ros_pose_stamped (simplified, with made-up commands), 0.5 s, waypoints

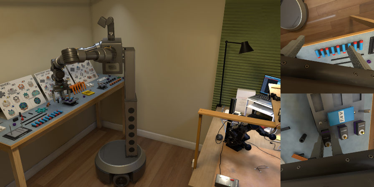R 534 17 76, -16 1 -99, -85 51 14, 19. L 450 371 203, 0 0 -100, 85 53 0, 110. Base. Camera -3 2101 900, -9 -93 -36, -100 10 0
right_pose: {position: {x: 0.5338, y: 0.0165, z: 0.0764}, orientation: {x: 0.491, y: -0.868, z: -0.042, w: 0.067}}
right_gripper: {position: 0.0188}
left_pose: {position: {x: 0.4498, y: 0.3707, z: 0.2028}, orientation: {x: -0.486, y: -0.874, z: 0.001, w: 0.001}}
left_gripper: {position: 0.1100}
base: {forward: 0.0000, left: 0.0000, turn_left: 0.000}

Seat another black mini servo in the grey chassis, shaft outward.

right_pose: {position: {x: 0.5352, y: 0.0158, z: 0.0693}, orientation: {x: 0.491, y: -0.868, z: -0.042, w: 0.067}}
right_gripper: {position: 0.0000}
left_pose: {position: {x: 0.4499, y: 0.3707, z: 0.2027}, orientation: {x: -0.486, y: -0.874, z: 0.001, w: 0.001}}
